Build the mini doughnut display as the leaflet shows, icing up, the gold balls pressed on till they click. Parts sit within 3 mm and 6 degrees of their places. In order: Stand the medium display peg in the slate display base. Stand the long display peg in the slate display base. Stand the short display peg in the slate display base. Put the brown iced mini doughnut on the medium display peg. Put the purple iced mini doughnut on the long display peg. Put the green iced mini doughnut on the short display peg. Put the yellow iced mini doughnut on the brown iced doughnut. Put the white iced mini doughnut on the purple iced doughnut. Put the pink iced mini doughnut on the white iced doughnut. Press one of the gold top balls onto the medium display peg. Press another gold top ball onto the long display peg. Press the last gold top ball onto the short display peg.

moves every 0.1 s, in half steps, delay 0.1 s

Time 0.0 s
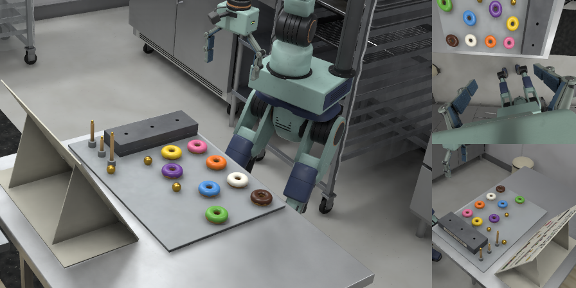C531 R532710691500600500418500558138e577621764

hold
B505500500
B518500500
B532500500
B540500500
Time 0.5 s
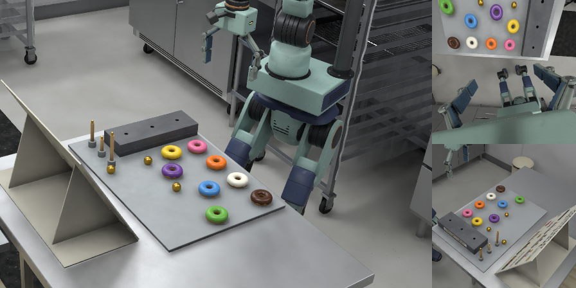C531 R529710688500600499418500558138e576620762

B536500500
B522500500
hold
hold
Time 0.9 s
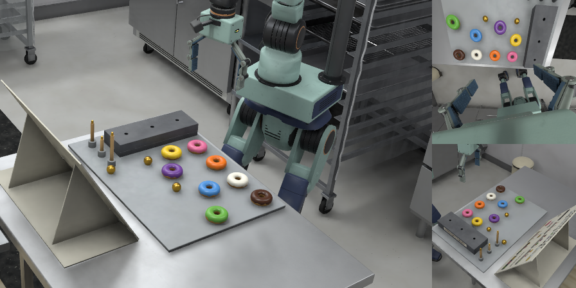C531 R521710677500600500418500558138e567621750

hold
hold
hold
hold
R493502500500498500497
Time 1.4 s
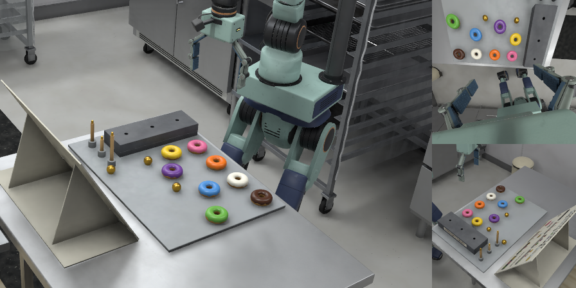C531 R522710678500600500418500558138e568621750

R484506501500498500490
R473510503500496500500
R463512503500494500485
R448516505500492500500
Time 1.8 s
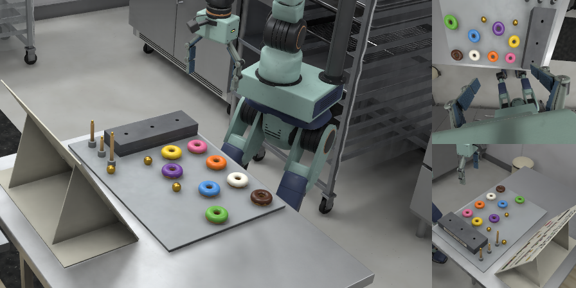C531 R518712678500600500417500556126e566621749

R435520505500492500482
R429522506500490500500
R432522506499490502481
R430522509499490502500
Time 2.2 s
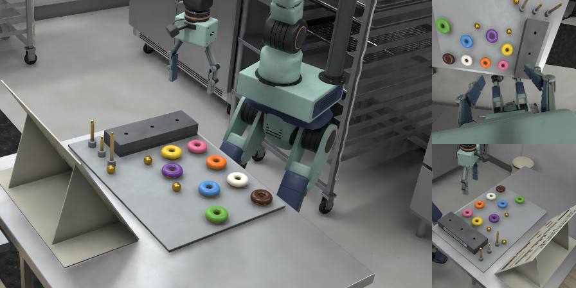C531 R504716679501600500413501550103e561623743

R427522510499490502482
R425522509500488500500
R429524506500488500483
R433522504499490502500
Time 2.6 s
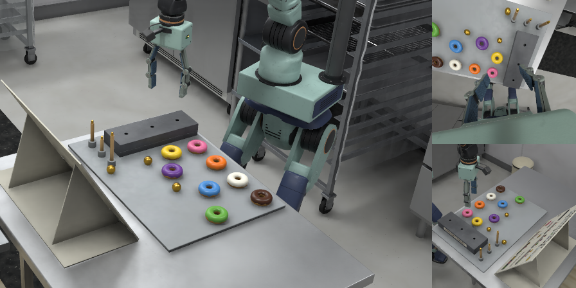C531 R488721681501600500409501542079e553626737

R437518507500492503487
R445516505500492503500
R453514504499494502496
R466510503499496502500
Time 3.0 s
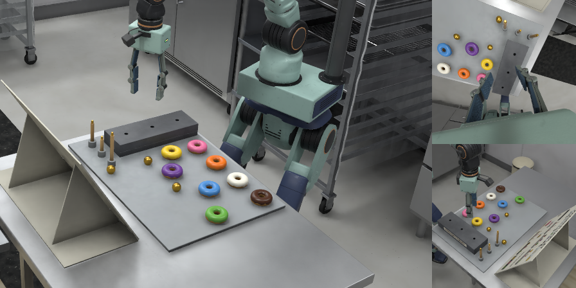C531 R475725682501600500407500536061e544630732

R479506502
R492502501500498500500
R497500500
hold
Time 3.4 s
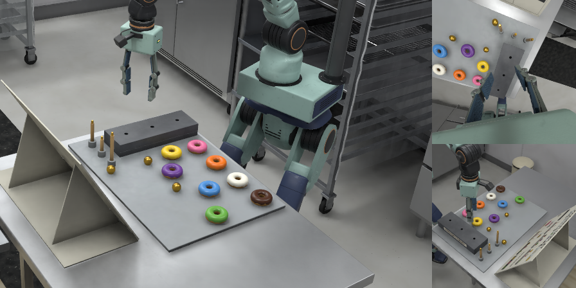C531 R471726683501600500406501535060e541632731

hold
R496504499
R487508498499498502495
R475514497500496500500
R465520497500494500490
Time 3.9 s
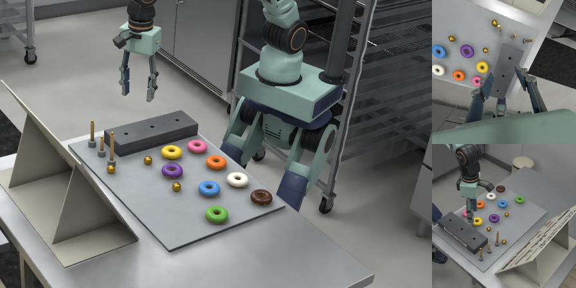C531 R470727682500600500406500534060e540633730

R453526497500492500500
R445528495500492500495
R438532491500490500500
R436534489499490502495
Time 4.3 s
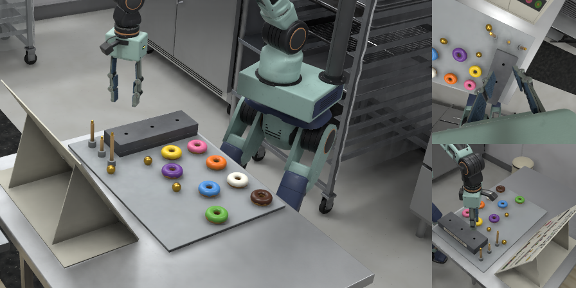C531 R461732682501600500404501529045e532639727

R438532491499490502500
R443528494499492502497
R451526497499492502500
R461522497499494502500
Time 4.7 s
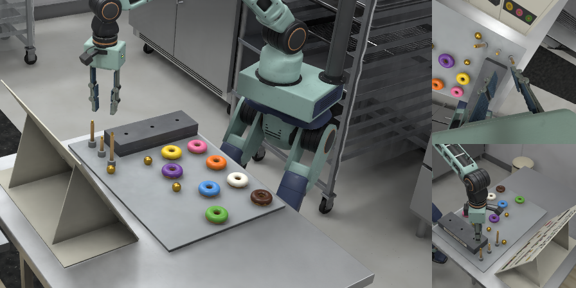C531 R447739680501600500402501522038e521650723

R472514498499496502500
R481510499
R491504499500498503500
hold
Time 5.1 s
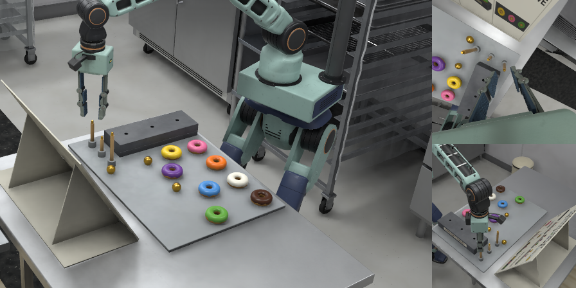C531 R441742679501600500402501518038e515656722

R500498500500500500500
hold
hold
R502504501500500500497
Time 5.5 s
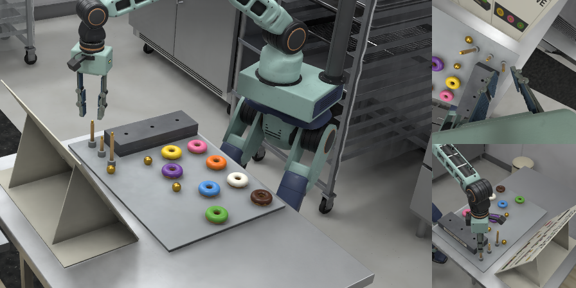C531 R440742679500600500402500518038e515656722

R502510501
R500518500500500500497
R500526497500500500495
R500534497
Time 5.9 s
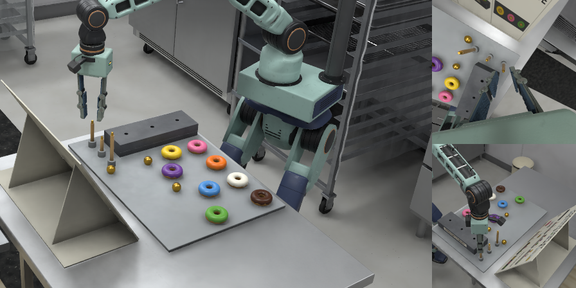C531 R440744679500600500402500518033e515656721

R501536498500500500497
R500534500
R500528500
R500520500
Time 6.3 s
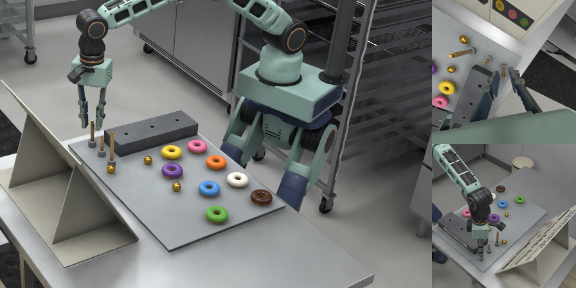C531 R440753679501600500402501518027e514659720

R502512501
R502506501
hold
hold
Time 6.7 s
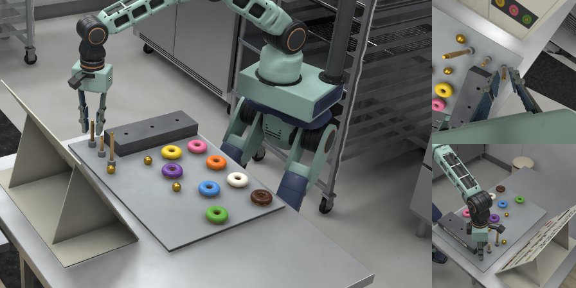C531 R441755679500600500402500518027e514659720

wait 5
R500500500500500500473
hold
hold
hold
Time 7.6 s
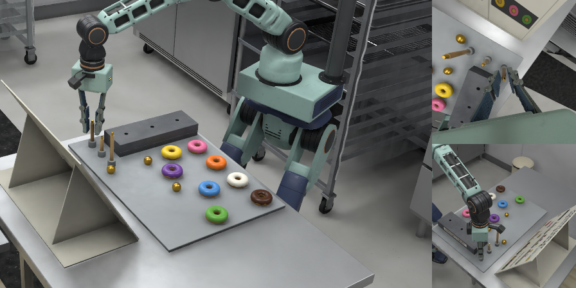C531 R441755679500600500402500518015e514659720

hold
hold
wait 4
R500494500
R500488500
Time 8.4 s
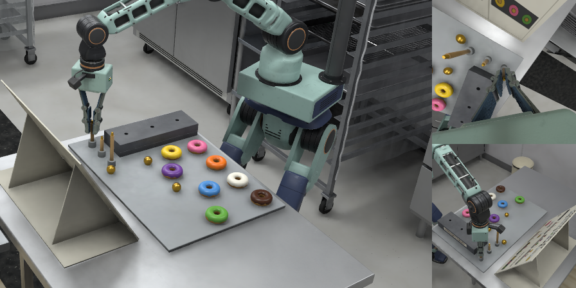C531 R441755679500600500402500518008e514659720

R500478500
R500472500
R500462500
R500454503
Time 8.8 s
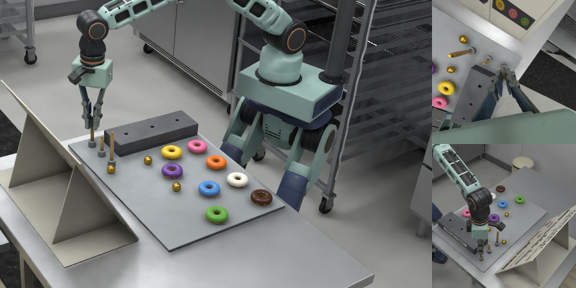C531 R441751679500600500402500518008e514658721

R507446505
R513442506
R532454517
R551470529
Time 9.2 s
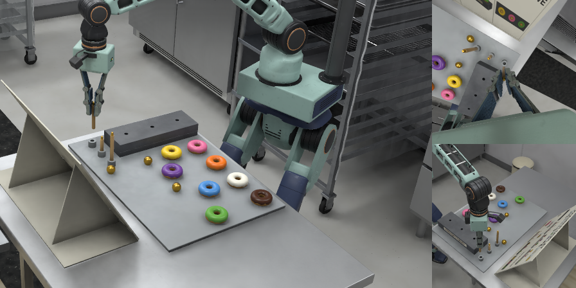C531 R442739680500600500402500518008e517653723

R566484532
R573492532
R570498532
R569498534
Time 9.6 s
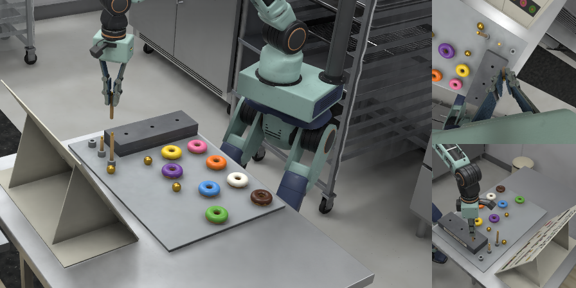C531 R455735686500600500402500518008e528640729

R571498535
R572498534
R571500535
R571502535
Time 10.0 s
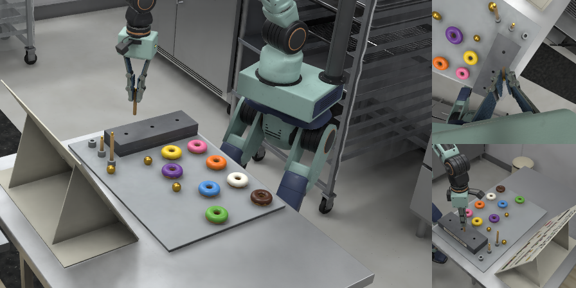C531 R470735694500600500402500518008e540631736

R571502535
R571500535
R567500533
R560500530
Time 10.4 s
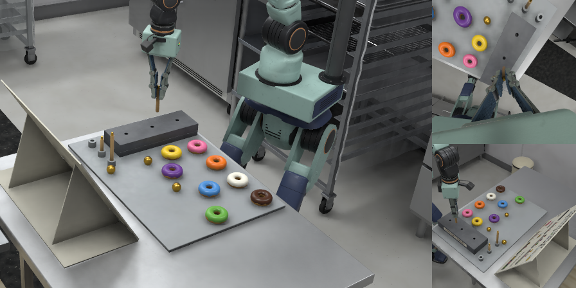C531 R486735701500600500402500518008e551625744

R549508525
R536518518
R520524509
R507526505
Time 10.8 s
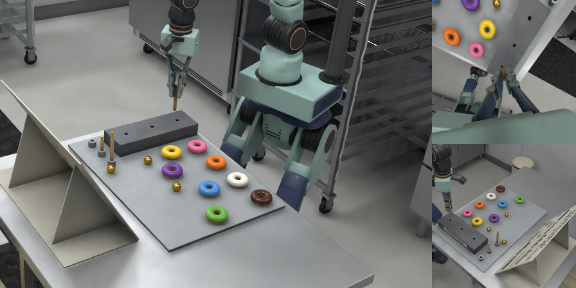C531 R497737707500600500402500518008e559622750

R502522501
R500514500
R500506500
hold
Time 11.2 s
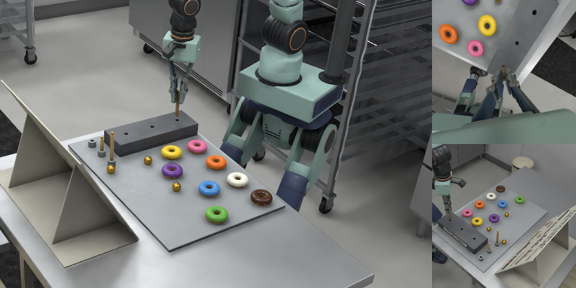C531 R498742707500600500402500518008e557622749

hold
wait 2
R502504501
R503510502
R503512502
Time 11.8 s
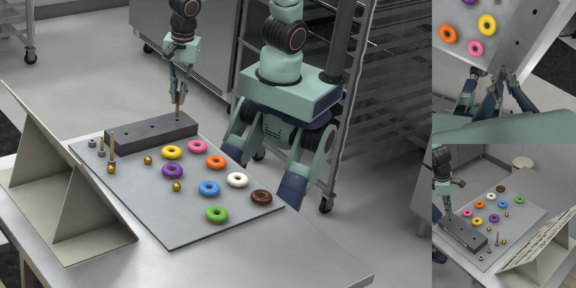C531 R498743708500600500402500518008e557622748

R503510502
hold
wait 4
R500500497
hold
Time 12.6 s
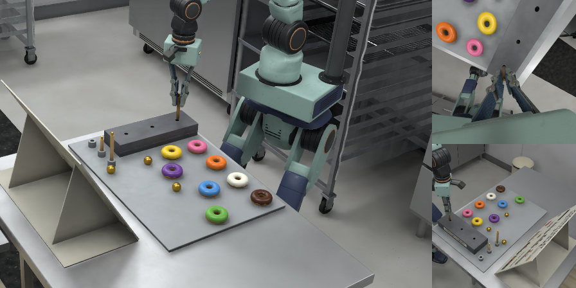C531 R498744708500600500402500518008e557622748

R500502497
R498502499
R500504500
R500506500
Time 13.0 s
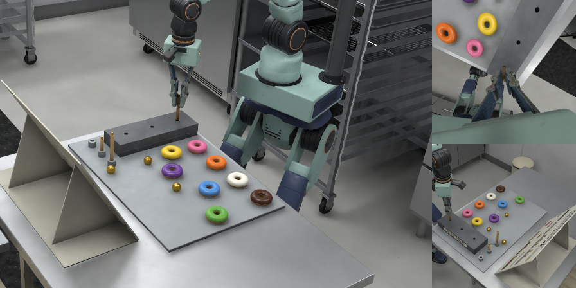C531 R498745707500600500402500518008e556623748

R502508501
R502506501
R499504502
hold
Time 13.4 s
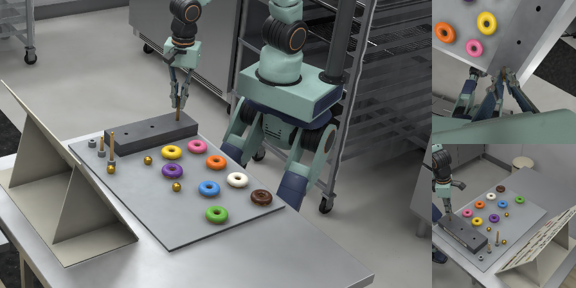C531 R498746708500600500402500518008e556623747

R500500500
hold
hold
hold
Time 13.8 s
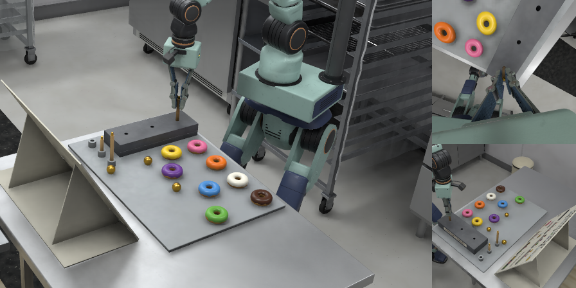C531 R498746708500600500402500518008e556623747

R500504500
R501510498
R501514498
R500516500
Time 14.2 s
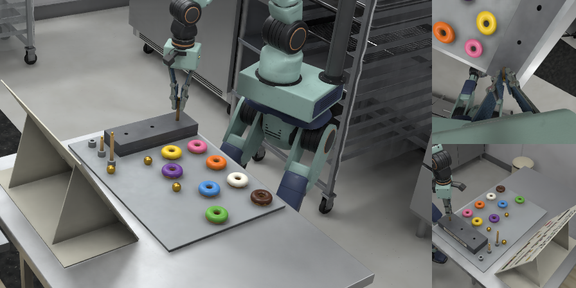C531 R498747707500600500402500518008e555623747

R500518500
R500518500
R500514500
R498510499
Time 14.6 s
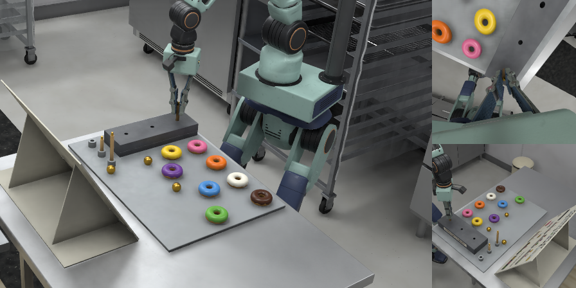C531 R498751707500600500402500518008e554624745

R498510499
R500512500
R500514500
hold
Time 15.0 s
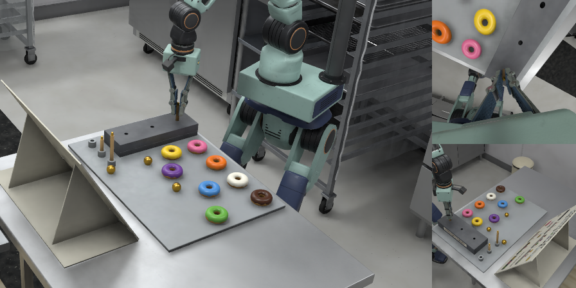C531 R498751707500600500402500518008e553624745

hold
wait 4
R500508503
R500504503
R500500503
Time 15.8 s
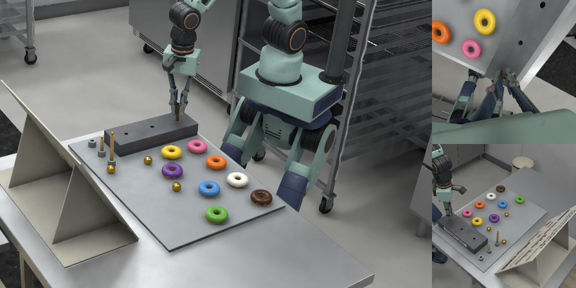C531 R498751707500600500402500518008e553624745

R502498501
R500496500
R500494500
hold
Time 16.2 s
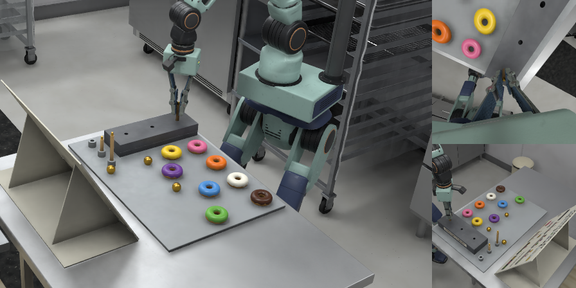C531 R498751708500600500402500518008e553624745

hold
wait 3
R500498500
R498496499
hold
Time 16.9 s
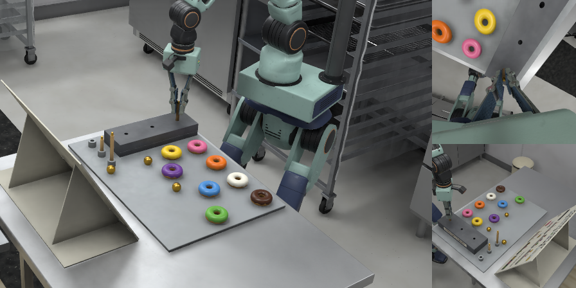C531 R498750708500600500402500518008e554624745

R501498498
hold
R502498501
hold
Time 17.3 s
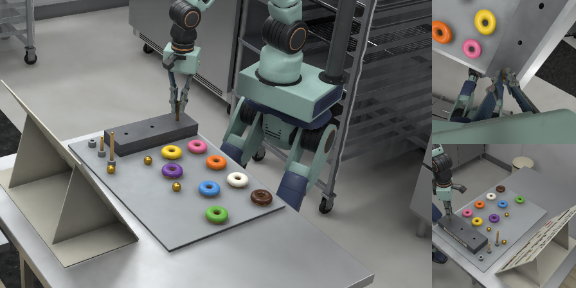C531 R498750707500600500402500518008e554624745

R500500500
hold
hold
hold
R500504500
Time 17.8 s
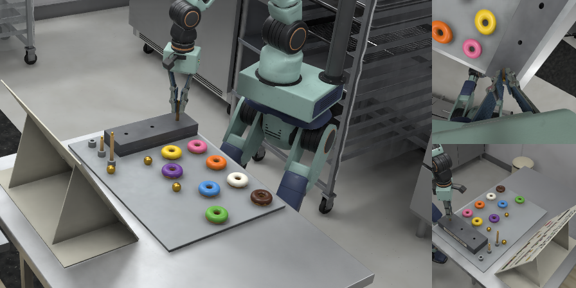C531 R498750707500600500402500518008e554624746

R500508500
R499510502
R499508502
R499508502
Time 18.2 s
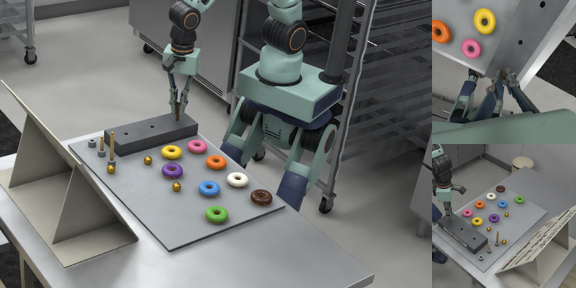C531 R498751708501600500402501518008e553624745

R500510500
R500514500
R500516500
R499518502
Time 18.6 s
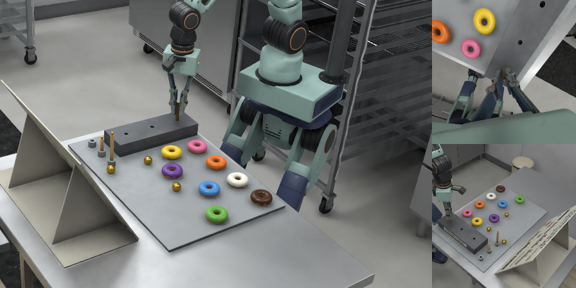C531 R498752708500600500402500518009e553624745

R499518502
hold
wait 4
R502508501
R500504503502500501521
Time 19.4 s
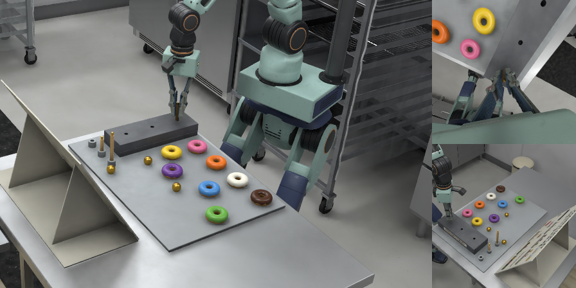C531 R498753708500600500402501518008e552624744

hold
R500502500500500500500
hold
hold
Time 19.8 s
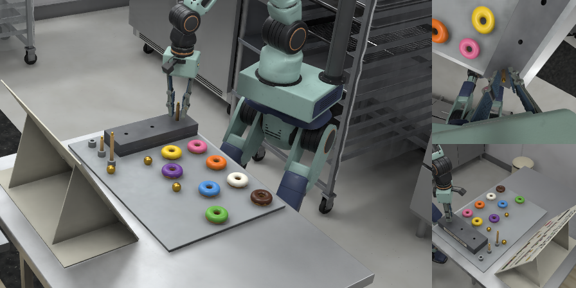C531 R498753708500600500402500518029e552624744

hold
hold
hold
R500496500
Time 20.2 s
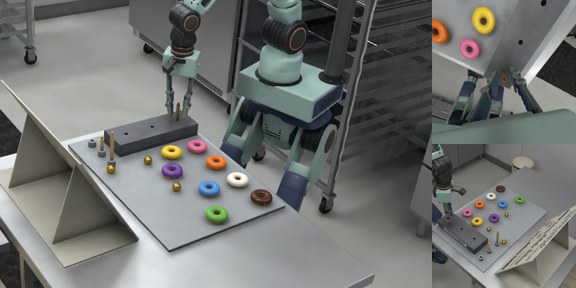C531 R498753708500600500402500518030e552624744

R500488500
R500478500
R498470499
R498462499
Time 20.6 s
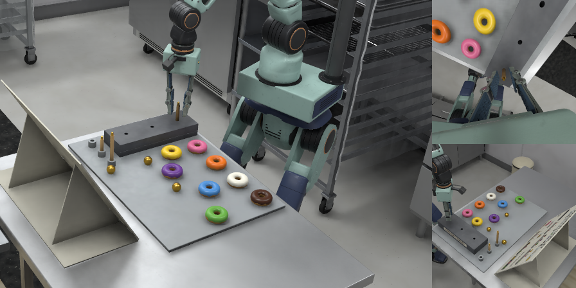C531 R498750708500600500402500518030e554624745

R500456500
R498448499
R493442493
R480450476
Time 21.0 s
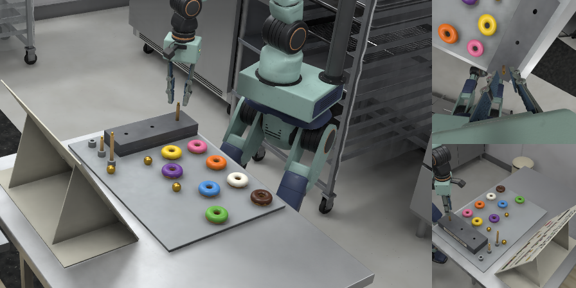C531 R498741707500600500402500518030e558622749

R468464458
R458484446
R454498441
R452504439
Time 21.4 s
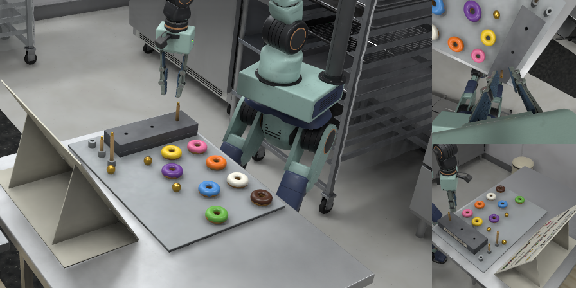C531 R491732700500600500402500518030e555623746

R451502441
R451500441
R451500441
R451500441
